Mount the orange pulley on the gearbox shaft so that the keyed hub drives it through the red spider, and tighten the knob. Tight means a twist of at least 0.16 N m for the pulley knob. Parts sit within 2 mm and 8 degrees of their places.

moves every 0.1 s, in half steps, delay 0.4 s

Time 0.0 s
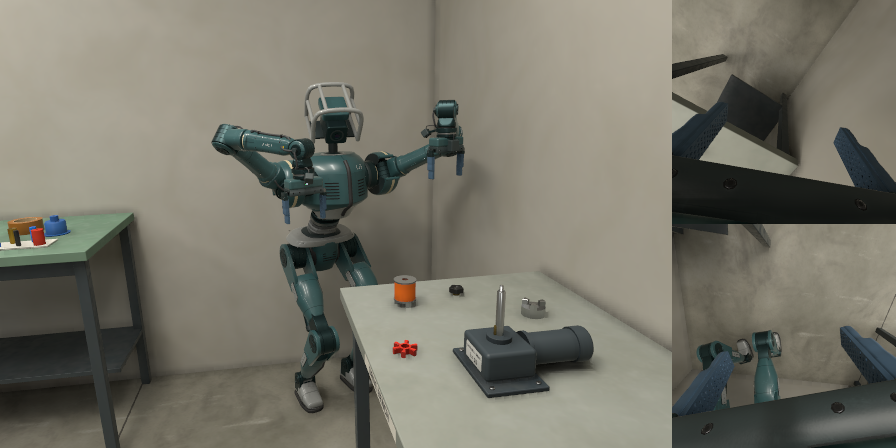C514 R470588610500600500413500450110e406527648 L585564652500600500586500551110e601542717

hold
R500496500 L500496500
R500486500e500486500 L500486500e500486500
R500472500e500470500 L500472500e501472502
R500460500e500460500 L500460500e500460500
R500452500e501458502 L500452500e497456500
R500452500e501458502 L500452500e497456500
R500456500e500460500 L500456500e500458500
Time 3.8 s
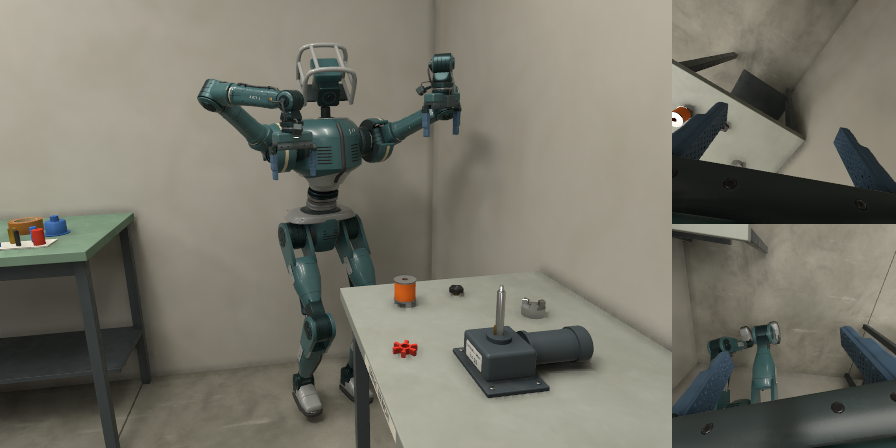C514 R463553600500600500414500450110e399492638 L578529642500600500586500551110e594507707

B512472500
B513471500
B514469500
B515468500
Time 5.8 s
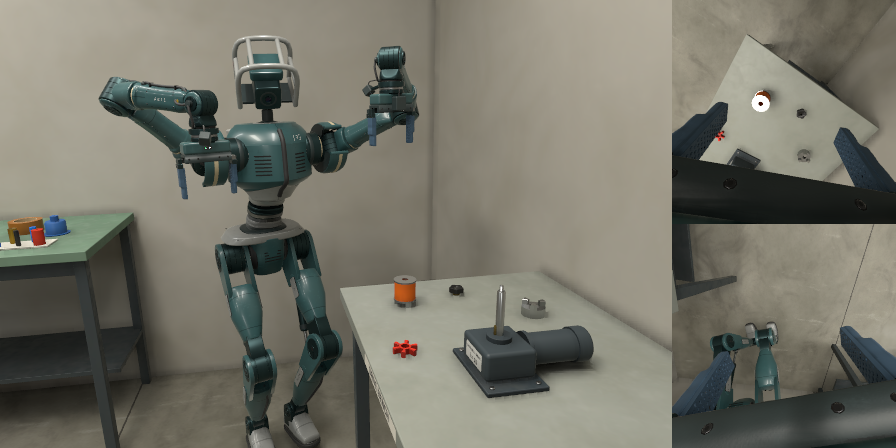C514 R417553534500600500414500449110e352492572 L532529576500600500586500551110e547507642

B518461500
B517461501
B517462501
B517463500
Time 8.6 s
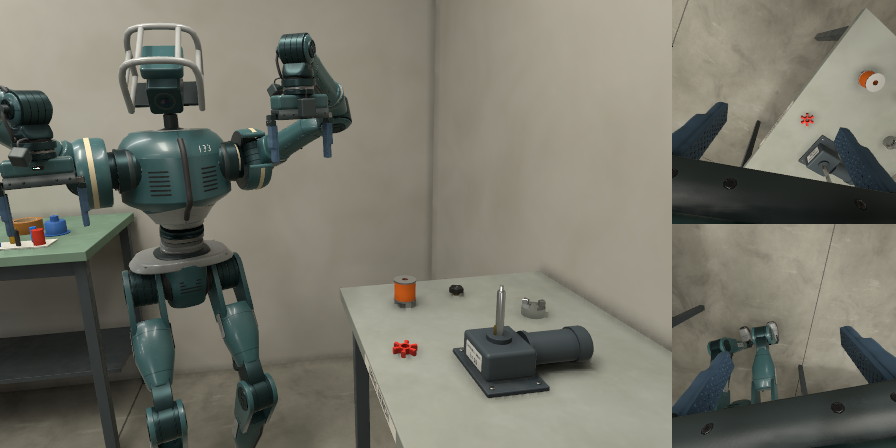C514 R366553462500600500414500449110e301492499 L481529504500600500586500551110e496507570

B518489517
B523485523
B527482528
B532480533
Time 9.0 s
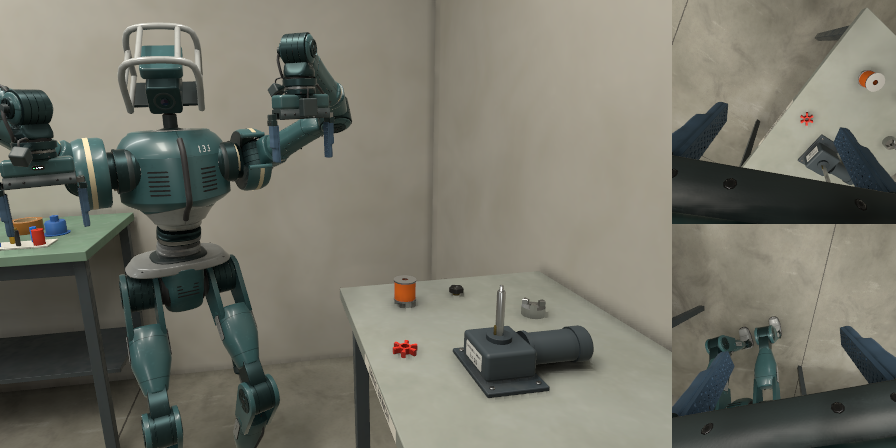C514 R368553459500600500415500447110e303492494 L482529503500600500585500553110e496507569

B537478537
B541475541
B544473545
B548471548
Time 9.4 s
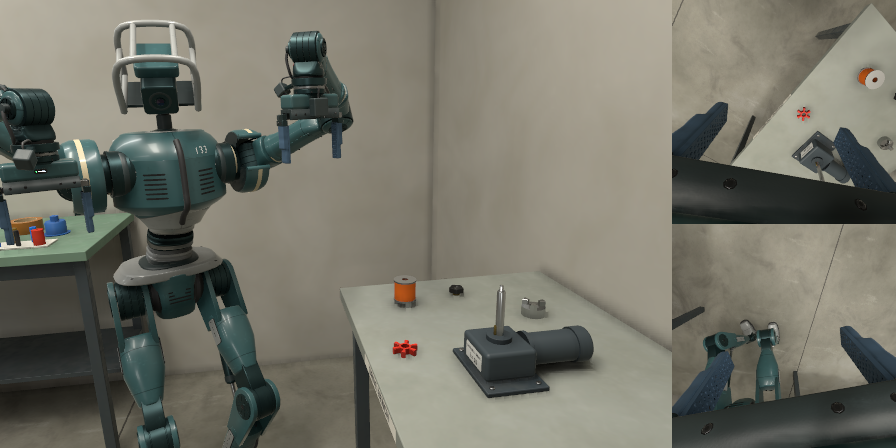C514 R379553444500600500419500441110e311492475 L488529498500600500580500560110e497507565

B551469551
B554468554
B556467557
B558466558
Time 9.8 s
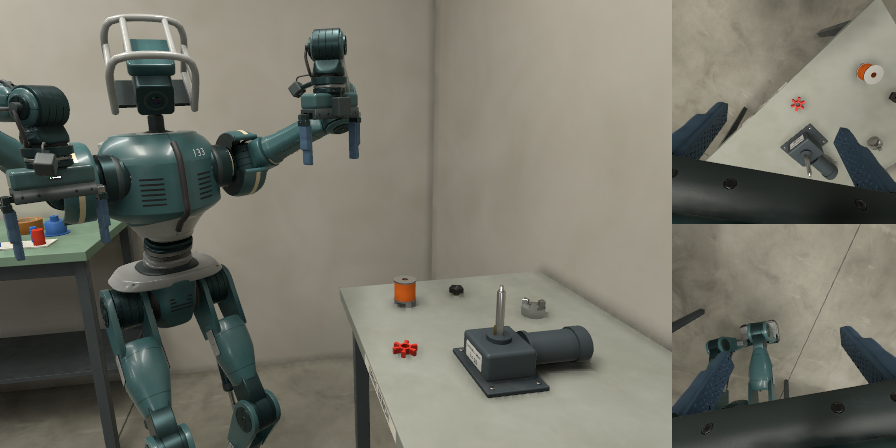C514 R399553423500600500428500430110e327492444 L500529491500600500571500570110e500507558

B559465559
B560464560
B561464561
B561464561
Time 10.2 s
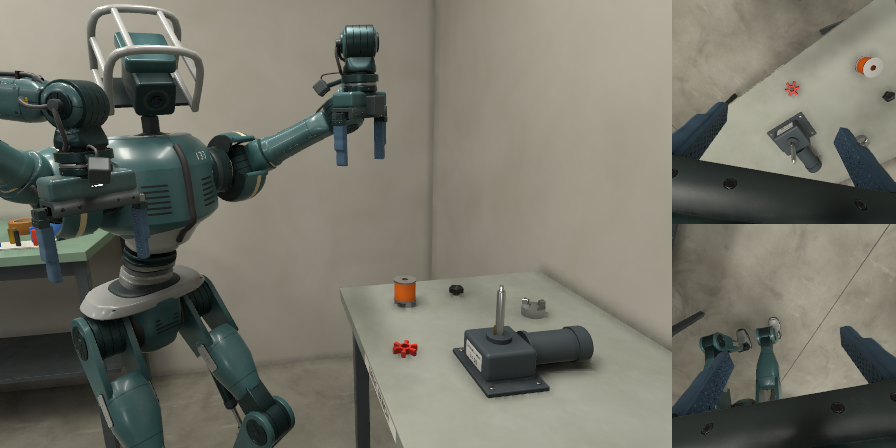C514 R427553400500600500441500419110e353492409 L516529484500600500559500581110e504507551

B560465560
B559465559
B557466557
B555467555
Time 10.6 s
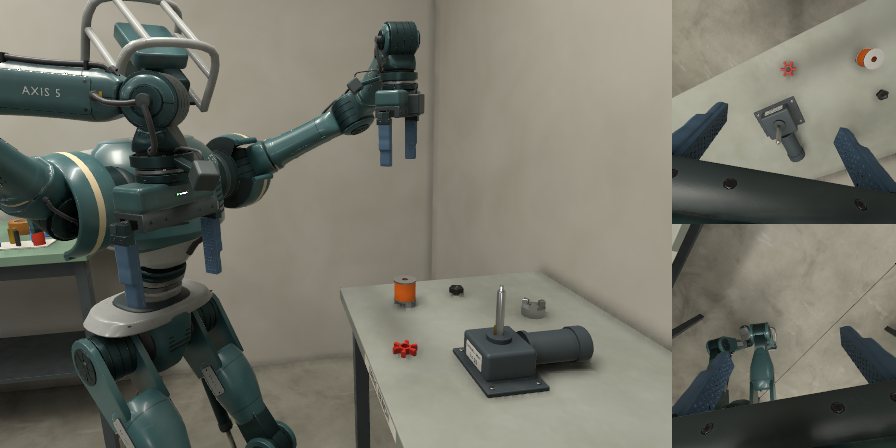C514 R462553381500600500457500410110e388492376 L534529480500600500543500590110e510507543

B553468553
B550470551
B547472547
B543474543
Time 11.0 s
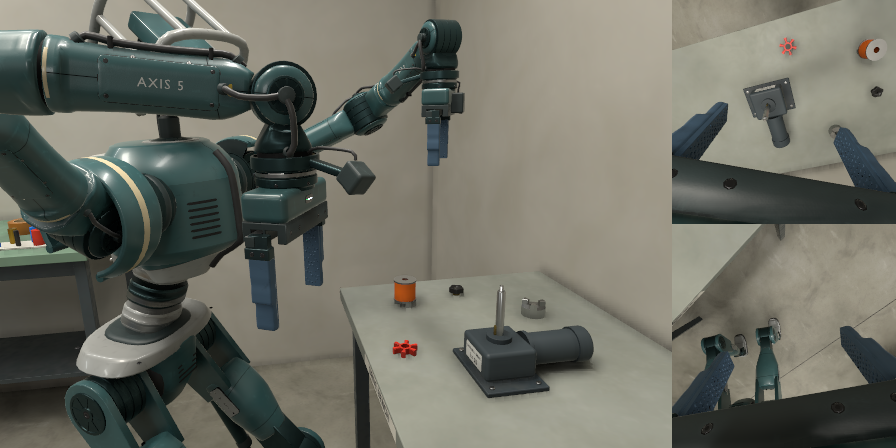C514 R498553369500600500473500404110e426492352 L552529479500600500526500596110e517507538

B539476539
B535478536
B530481531
B525484526
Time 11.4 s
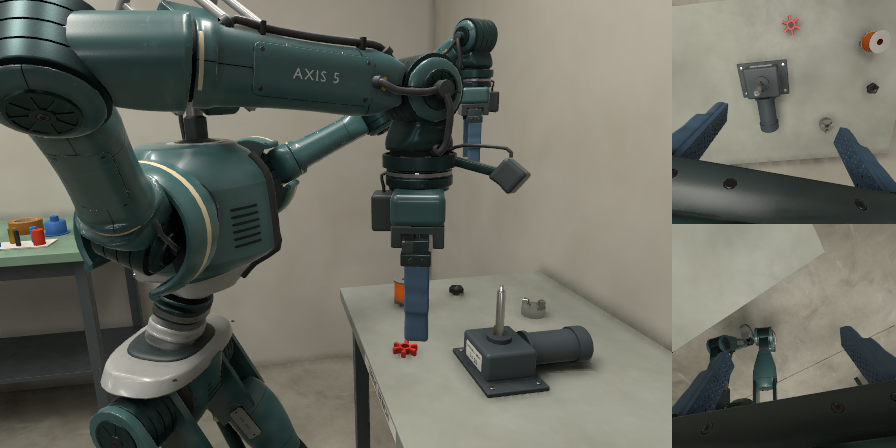C514 R529553365500600500487500401110e460492337 L567529481500600500512500599110e524507534

B520487521
B515490515
B510494510
B505497505
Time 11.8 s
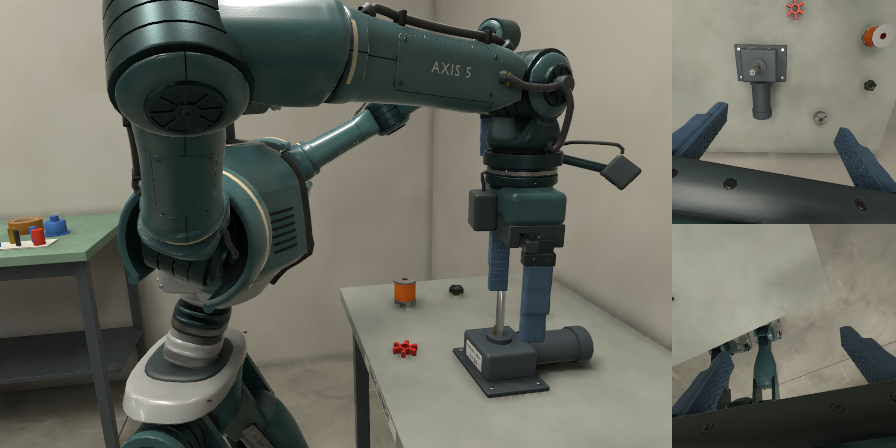C514 R550553364500600500497500400110e484492330 L576529484500600500503500600110e528507532

hold
hold
hold
hold
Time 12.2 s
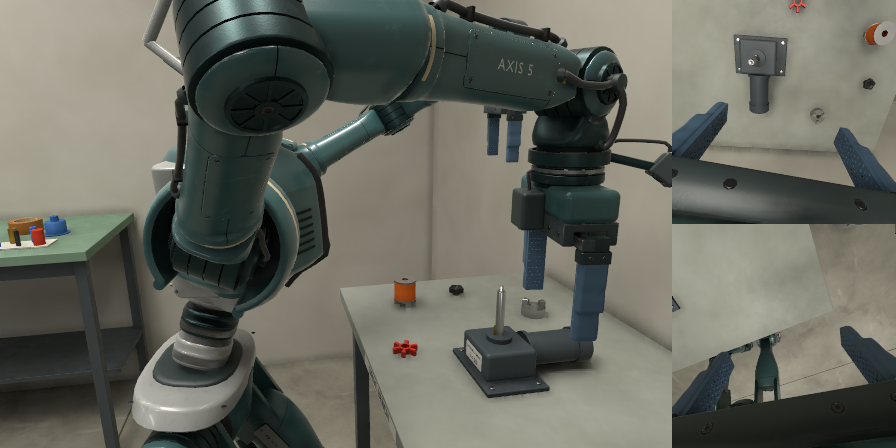C514 R558553364500600500500500400110e492492328 L579529485500600500499500600110e530507531

L501504504500496500470
L502510509500490503500e495496506
L504516515500484503500e492490509
L506518518500480503500e489490511
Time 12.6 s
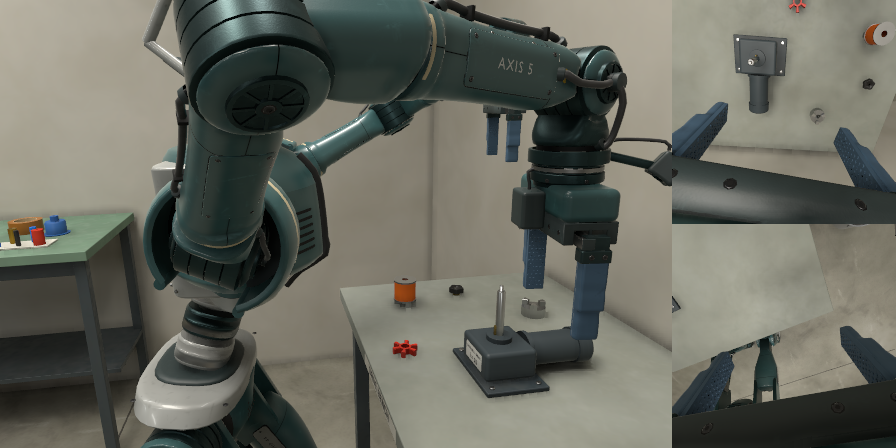C514 R557553364500600500500500400110e492492328 L579529485500600500499500600110e530507531

L507524522499474506500e489492511
L508528527498468507500e488494514
L509532528498466507500e489496516
L511534527498466507500e495504514
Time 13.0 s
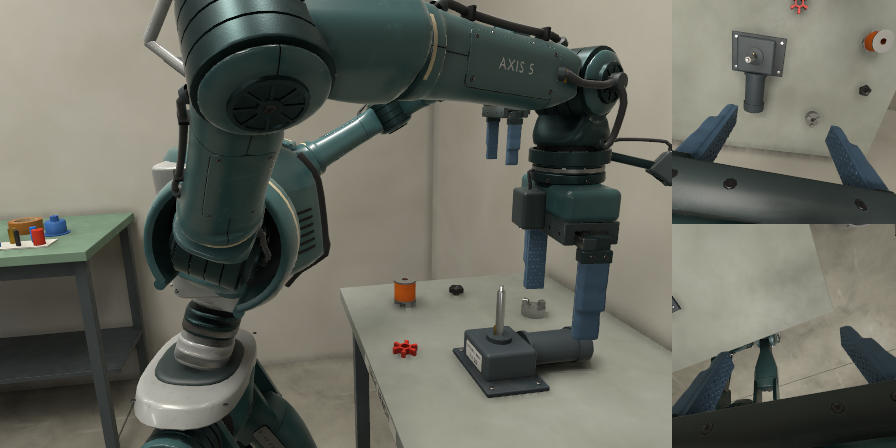C514 R557553364500600500500500400110e492492328 L580532488498600500488500599082e528506533

L511534524499468506500
L511534524498468507500
L511534524496466505500
L512534526496466505500
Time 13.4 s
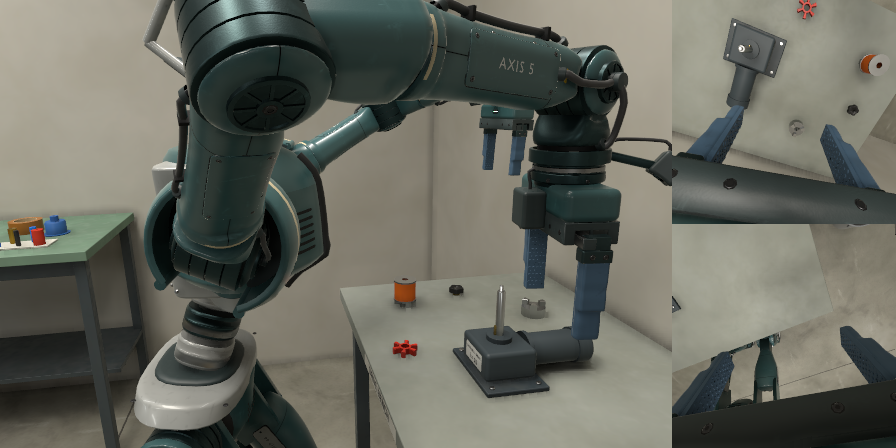C514 R557553364500600500500500400110e492492328 L582539493493600497464500593080e526506536

L510534525496468505500
L510534525496468505500
L511534524496468505500
L513534523495466504500
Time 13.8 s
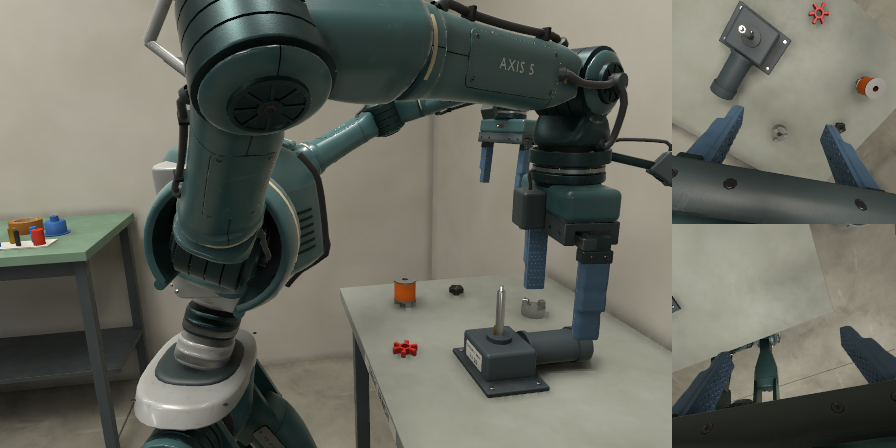C514 R557553364500600500500500400110e492492328 L584546499490599493442500582080e526509539

L513534523495466504500
L511532524495468504500
L511534524495468504500
L511534521494466502500
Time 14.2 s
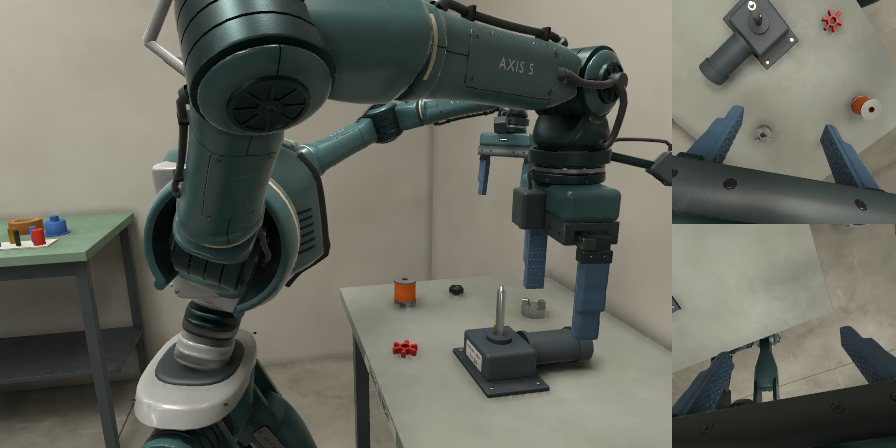C514 R557553364500600500500500400110e492492328 L586554504488598487424500565080e526514543

L512534519494466502500
L512534519494468502500
L512536519494468502500
L513536520494466502500
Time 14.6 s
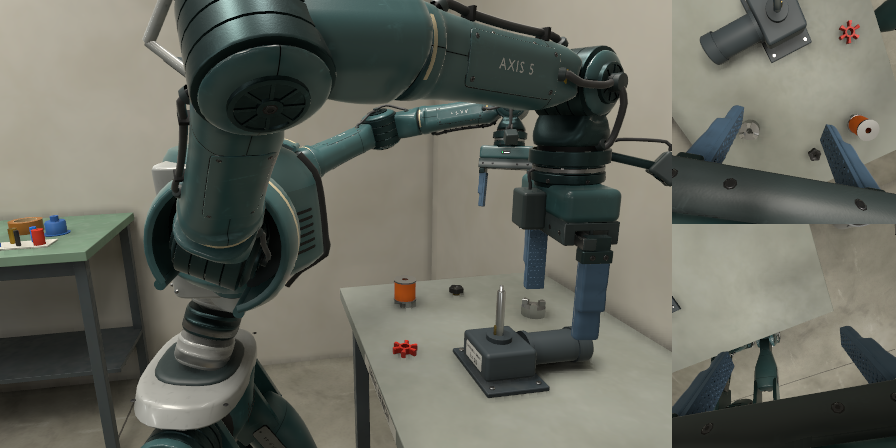C514 R557553364500600500500500400110e492492328 L589561509490598480410500544080e525518546

L513532520493468500500
L513532520493468500500
L513534520493466500500
L514536522493466500500
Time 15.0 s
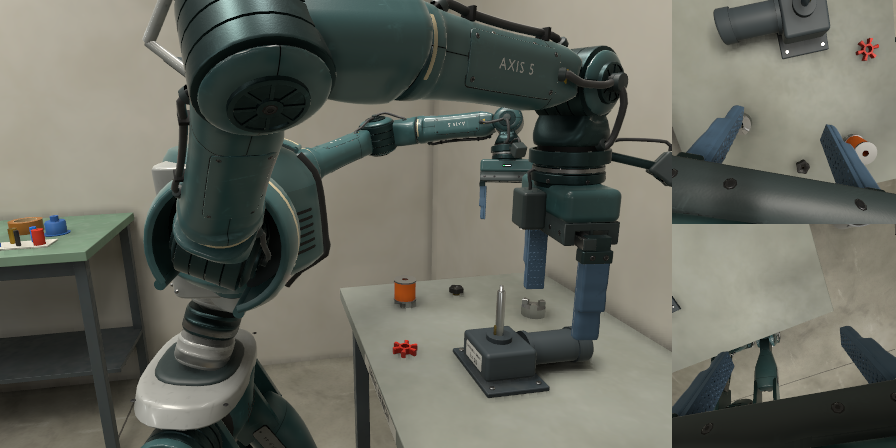C514 R557553364500600500500500400110e492492328 L592569513494596474402499520080e523522550

L515536519494468499500
L515536519494468499500
L516536518493468498500
L516538518493466498500
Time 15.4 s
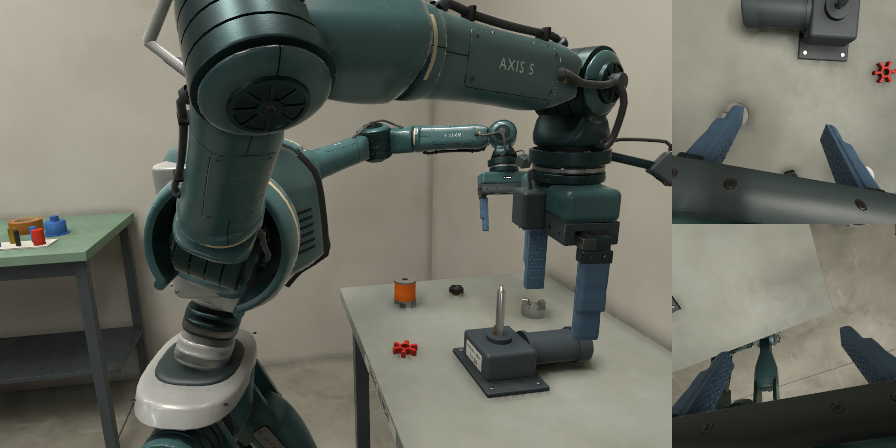C514 R557553364500600500500500400110e492492328 L594576518501595468400499495080e521526553

L515538516493466498500
L515540516495468496500
L515540516495468496500
L515540516495466496500
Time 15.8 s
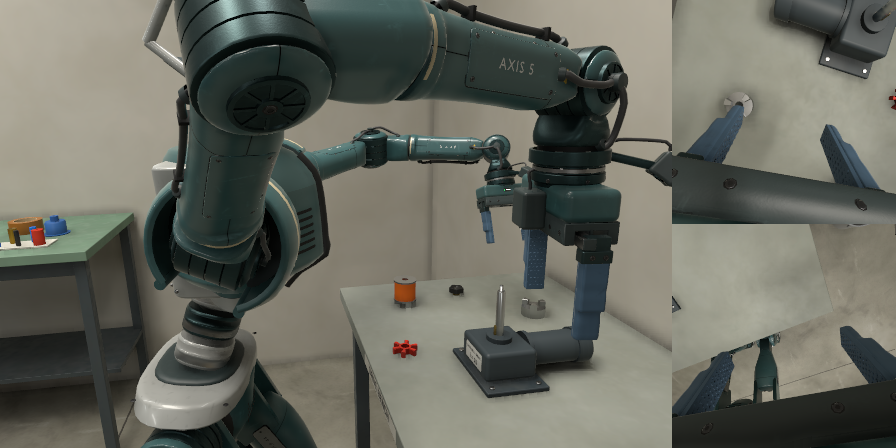C514 R557553364500600500500500400110e492492328 L598584522510593465404499471080e519530556

L517540515495466496500
L517540512495468496500e494506505
L517540509495468496500
L516538511495466496500
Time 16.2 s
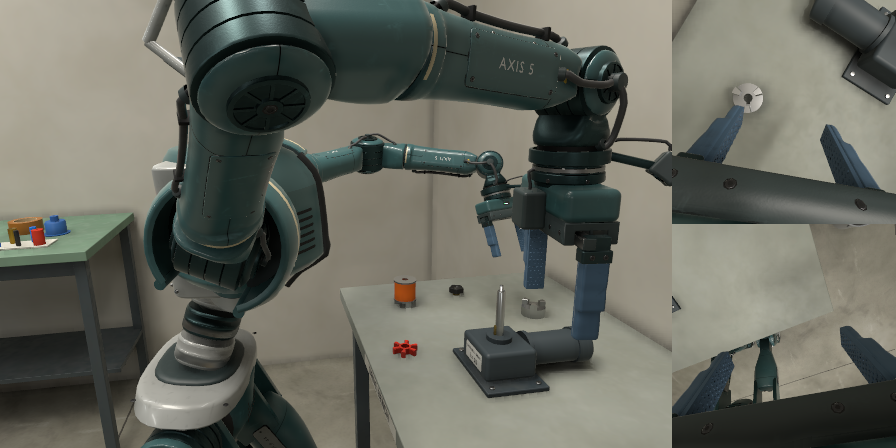C514 R557553364500600500500500400110e492492328 L601593525521591465415500448080e516534559

L515540509495466494500
L515540506497468492500
L512536503496472495500
L510530503498476497500
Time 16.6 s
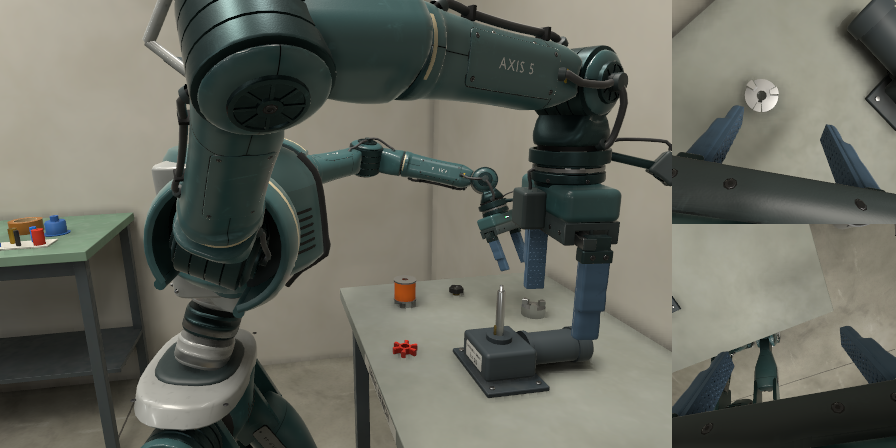C514 R557553364500600500500500400110e492492328 L605602528532589468430499428080e515536560

L507522502498482497500
L506514501499488498500
L503508500
hold
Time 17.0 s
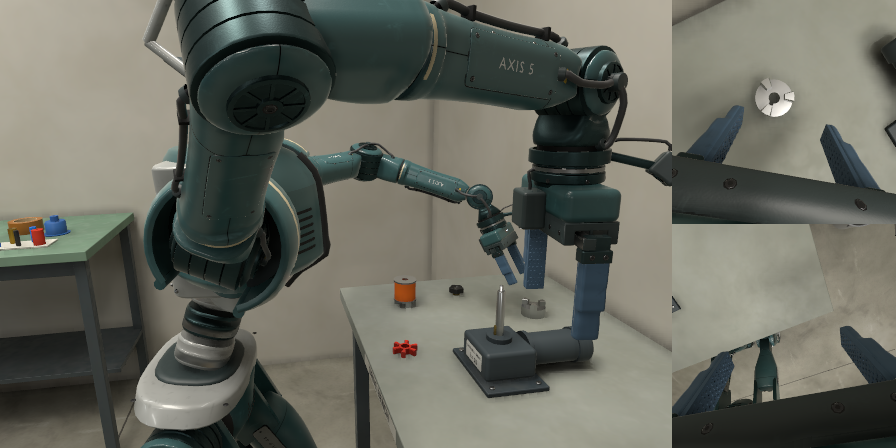C514 R557553364500600500500500400110e492492328 L607609529541587474447499415080e515538560

hold
hold
L504504499
L507512500
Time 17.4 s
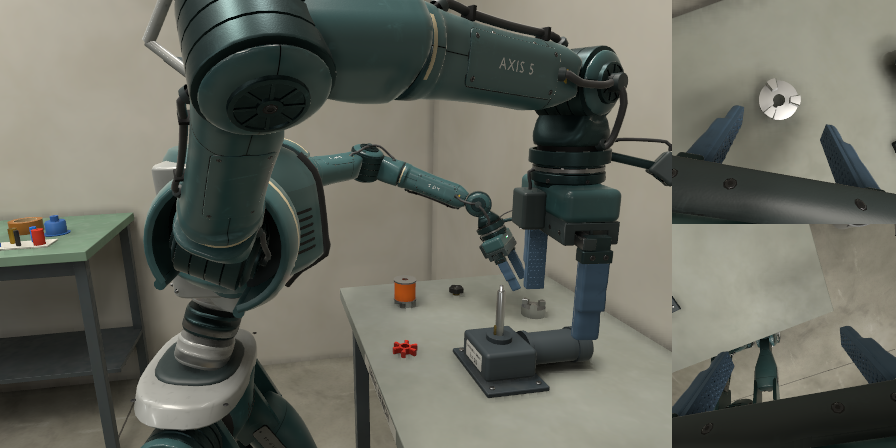C514 R557553364500600500500500400110e492492328 L608611529543587475452499412080e516539559

L509520495
L514524495502498499500
L518530494
L519538495
L521540494
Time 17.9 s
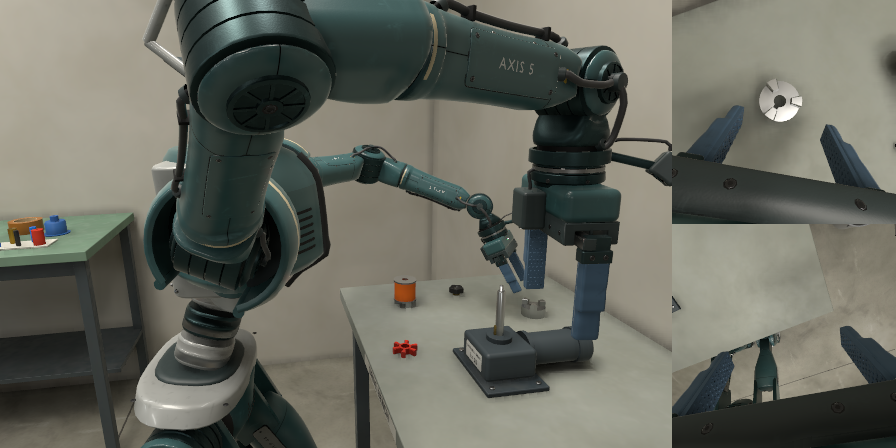C514 R557553364500600500500500400110e492492328 L609614529543587475452499412080e517540558

L521538494
L518532494
L514526495
L509520495
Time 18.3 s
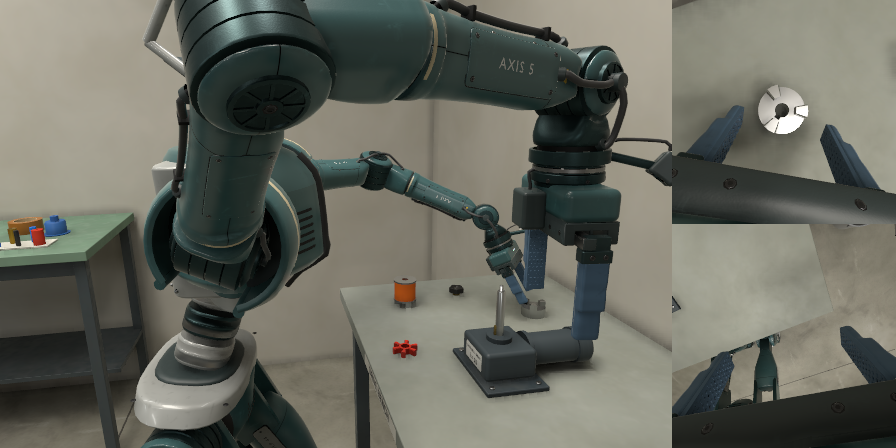C514 R557553364500600500500500400110e492492328 L614621527544587476453500412080e522545554

L508514497
L504508499
hold
hold
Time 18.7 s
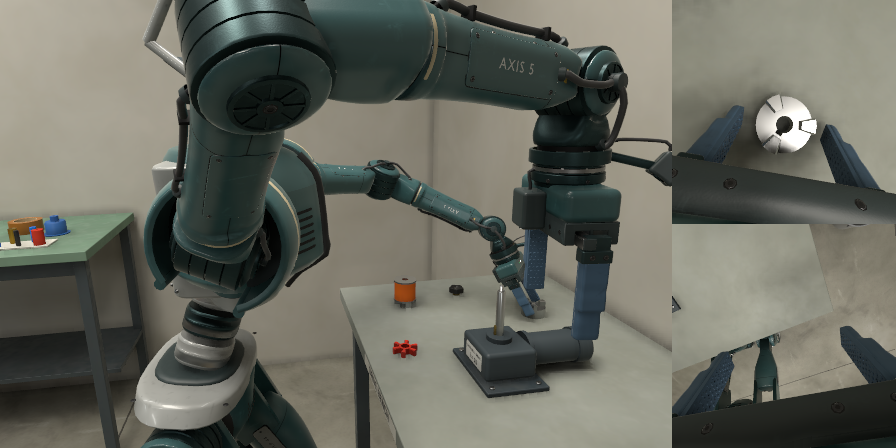C514 R557553364500600500500500400110e492492328 L617628526544587476453500412080e525549550

hold
L501498502499500498460
L500498500499500498460
L500500500500500500460
L500500500500500500460
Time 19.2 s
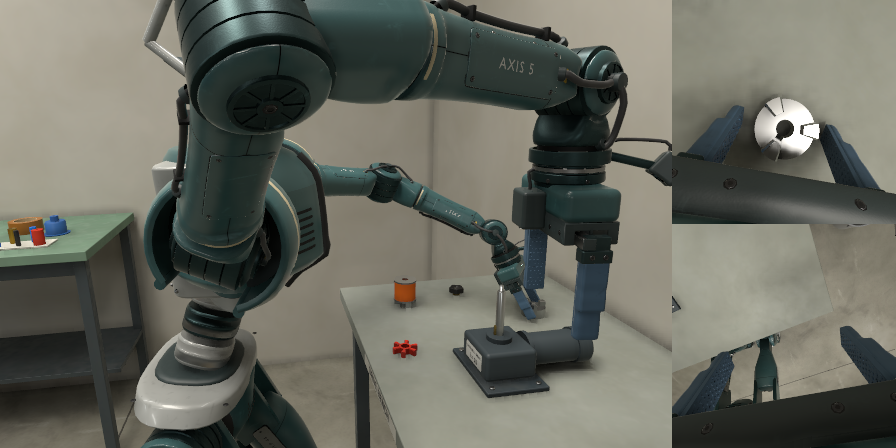C514 R557553364500600500500500400110e492492328 L617629526544587476453500412080e525550549

L500500500500500500460
L500500500500500500490
L500500500500500500490
L500500500500500500490
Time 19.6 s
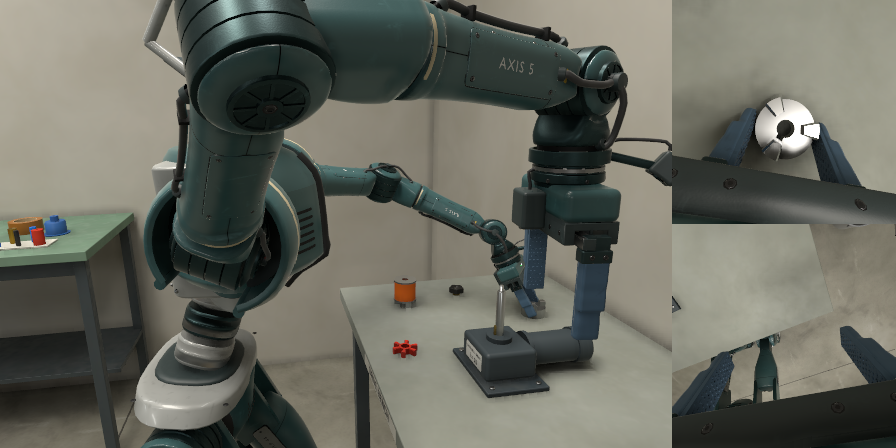C514 R557553364500600500500500400110e492492328 L617628526544586476453500412055e525550549

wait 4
L502488499
L502472499
L503452498
L500438497
L498424494500490500500
Re500500500 L494414492500480500500e488436517
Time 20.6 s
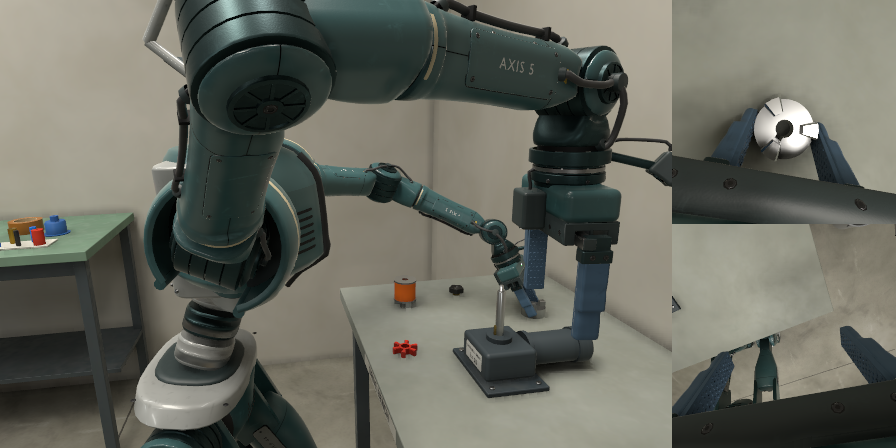C514 R557553365500600500500500400110e492492328 L617627526544587476453500412055e525549550

L489410486500474500500e485430514
L487410480500472500500e485434509
L484418472500472500500
L479422466500472500500
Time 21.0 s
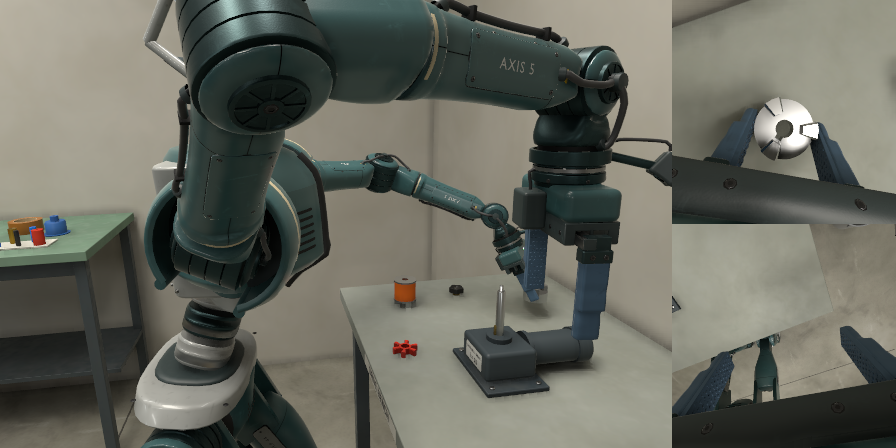C514 R557553365500600500500500400110e492492328 L617614525545587479457500410055e523539553

L472428461499472498500
L467432454499470498500
L465440448500470500500
L463446442500472500500
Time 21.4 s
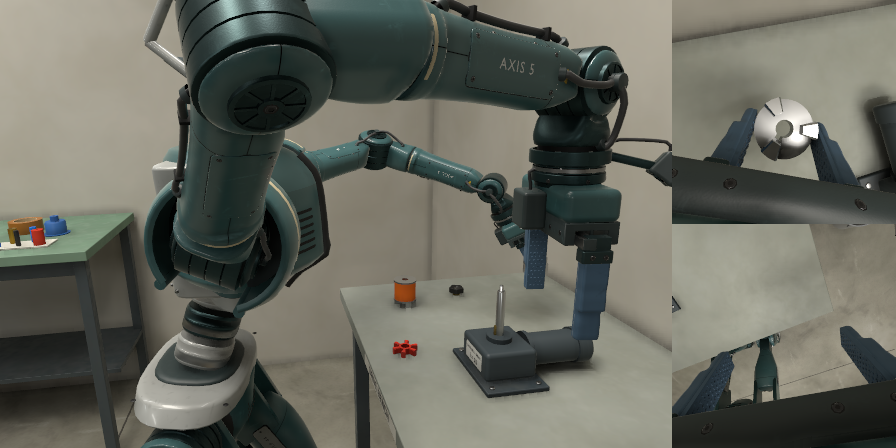C514 R557553364500600500500500400110e492492328 L614595520549587489477500403055e520526554

L460454438498472501500e506454472
L456460436498470501500
L453466433500470500500
L454474430500470500500
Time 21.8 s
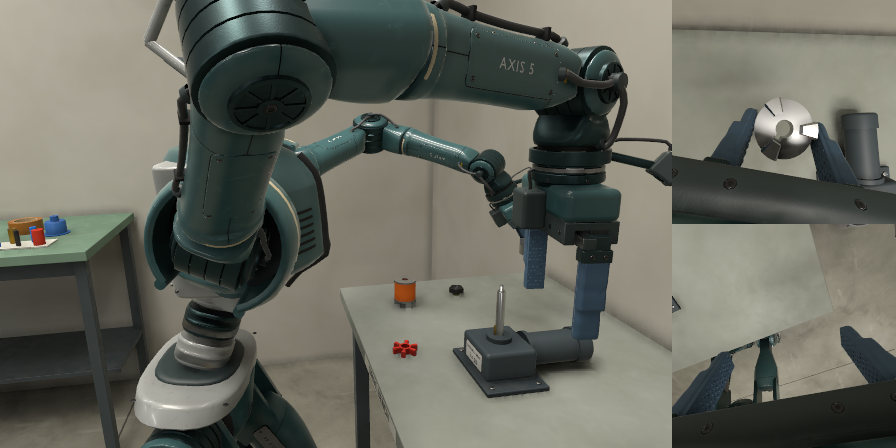C514 R557553364500600500500500400110e492492328 L607582510551586500498500400055e519516552

L455482429500472500500
L454488427500472500500
L452492428500470500500
L451496429500470500500e523474432
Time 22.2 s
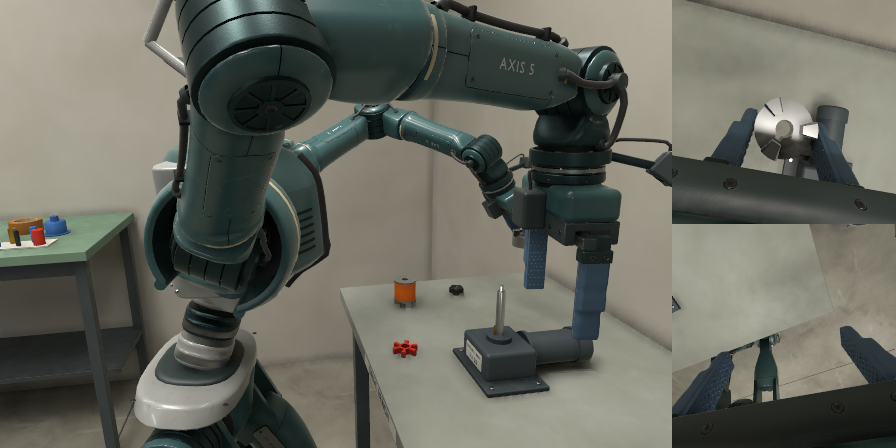C514 R557553364500600500500500400110e492492328 L598574496550586510520500402055e522508543

L451506429498474501500e522478430
L452514431499478498500
L462522444500486500500
L473528458
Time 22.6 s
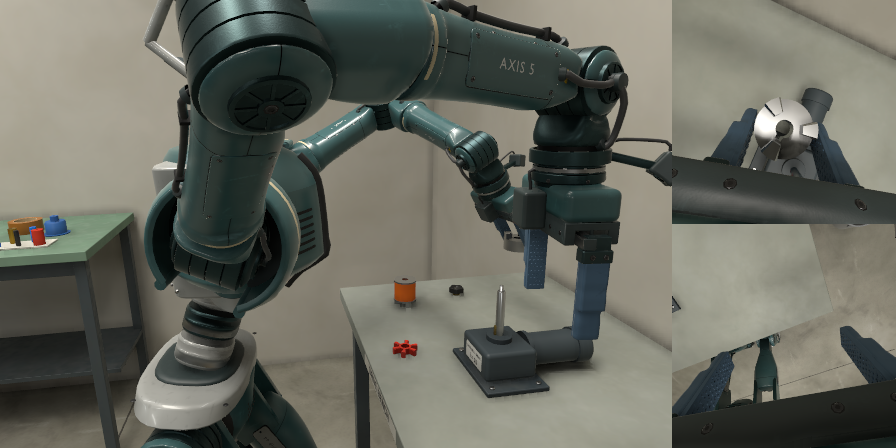C514 R557553364500600500500500400110e492492328 L588572480546586521541500409055e528502530

L483528475
L490526487
L496516495
hold
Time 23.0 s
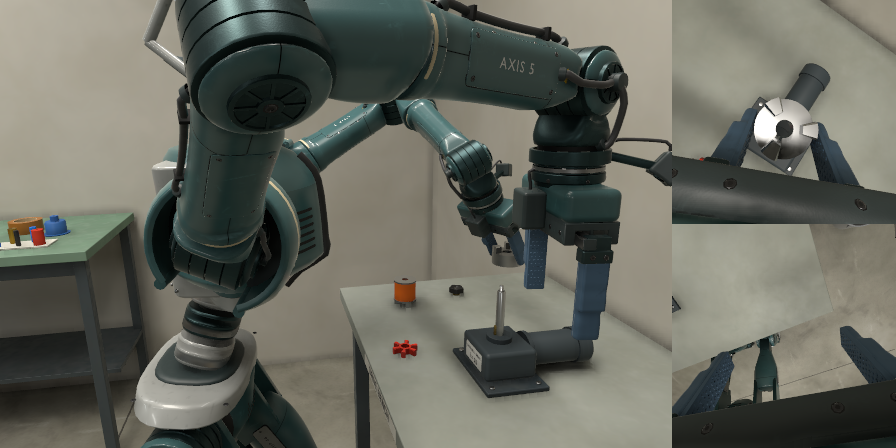C514 R557553364500600500500500400110e492492328 L579576467543586527553500415055e533501517

hold
L498496501
L498498501
L498502501
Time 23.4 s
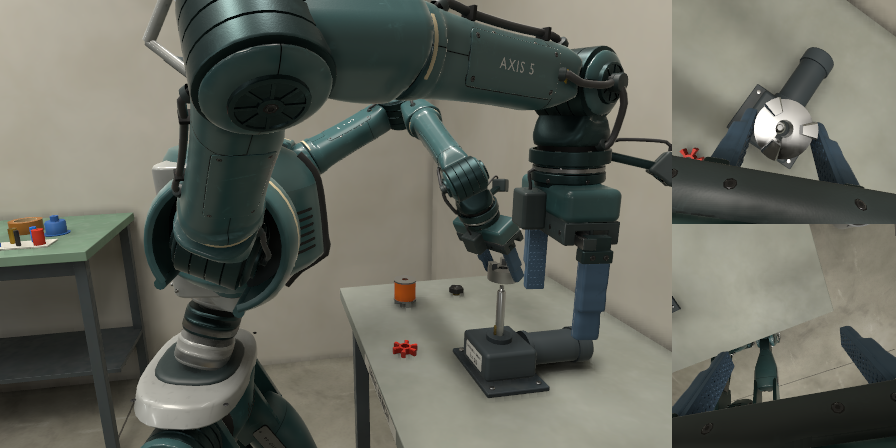C514 R557553364500600500500500400110e492492328 L577581464542586527553500415055e534503516

L498508501
L498510501
L498510501500502500500
L498508501
L498508501
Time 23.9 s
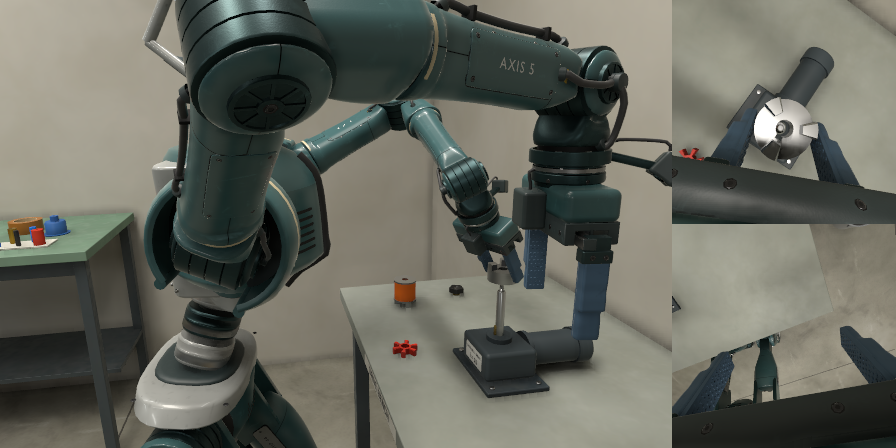C514 R557553364500600500500500400110e492492328 L577582465543586527553500415055e534504516

L499508498
L499510498
L500510500
L500508500
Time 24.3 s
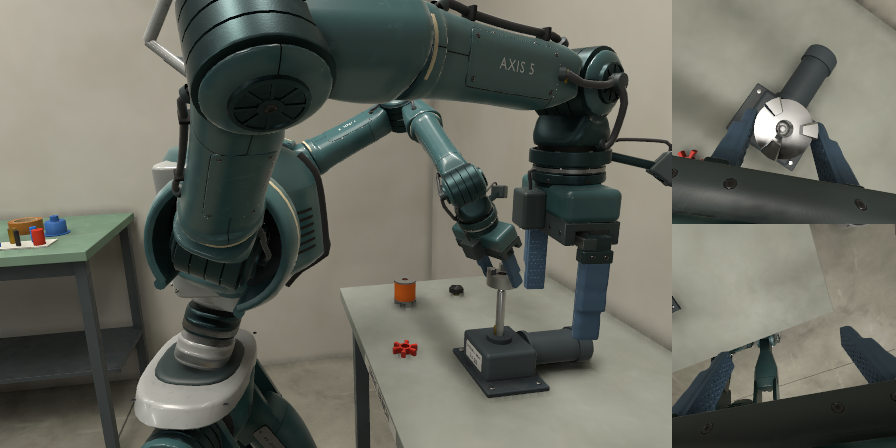C514 R557553364500600500500500400110e492492328 L577584465543587526552500415055e535505516

L500508500
L500508500
L498510501
L498510501
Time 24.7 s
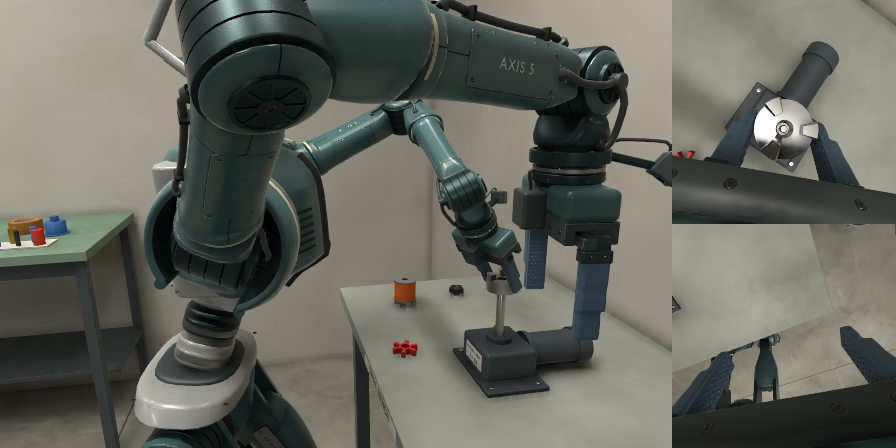C514 R557553364500600500500500400110e492492328 L577586465543587526552500415055e536506516

L498508501
L498508501
L498510501
L498510501
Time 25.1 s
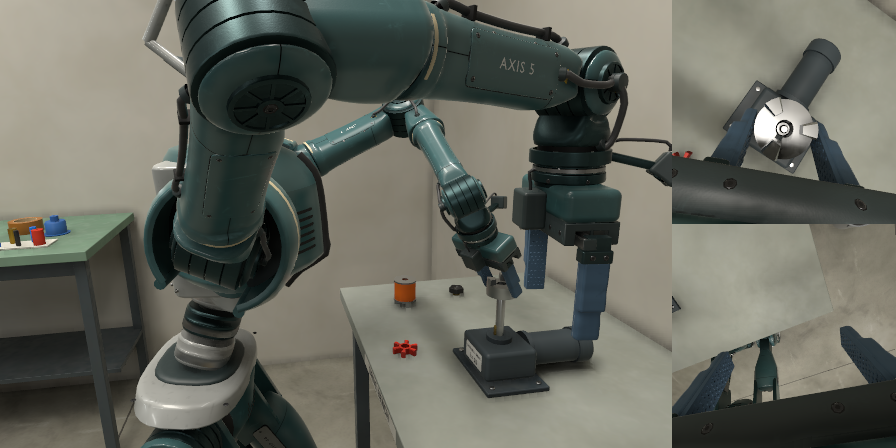C514 R557553364500600500500500400110e492492328 L577589465543587526552500415055e536507515

L498510501
L498510501
L498510501e501500494
L498510501e501500494
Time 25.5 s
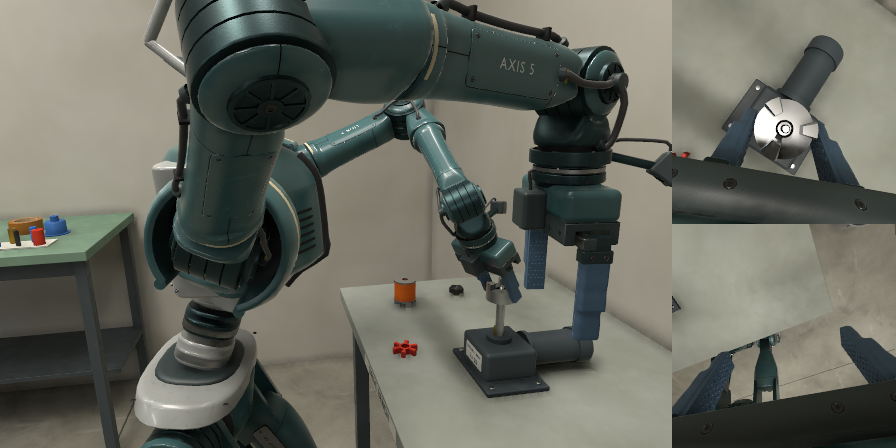C514 R557553364500600500500500400110e492492328 L577591465543587526552500415055e537509515

L498510501e502502496
L500510500
L500510500
L500510500
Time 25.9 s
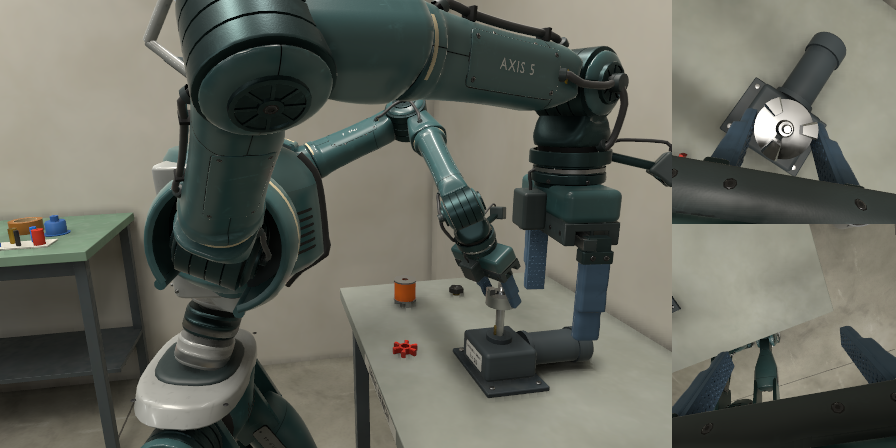C514 R557553364500600500500500400110e492492328 L577594465543586526552500415055e537509514

L500510500
L500510500
L500508500
L500508500
